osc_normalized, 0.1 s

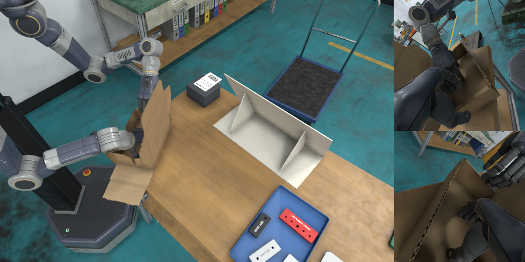R 431 -29 867, 16 -3 -99, 28 96 2, 70, tips 14 3 124, 20 87 125, 4 89 125, -13 90 121, -27 92 108. L 446 120 949, 6 -4 -100, 20 98 -3, 49, tips 15 -14 124, 21 -79 125, 4 -79 125, -12 -79 121, -27 -82 109. Base. Camera 667 -589 1708, -2 61 -79, 100 3 0

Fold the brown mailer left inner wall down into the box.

[0.000, 0.000, 0.000, 0.000, 0.000, 0.000, -0.43, 0.000, 0.000, 0.000, 0.000, 0.000, 0.000, 0.000, 0.000, 0.000, 0.000, 0.000, 0.000, 0.000, 0.000, 0.000, 0.000, 0.000, 0.000, 0.000, 0.000, 0.000, -0.03, 0.000, 0.000, 0.000, 0.000, 0.000, 0.000, 0.000, 0.000, 0.000, 0.000, 0.000, 0.000, 0.000, 0.000, 0.000, 0.000, 0.000, 0.000]
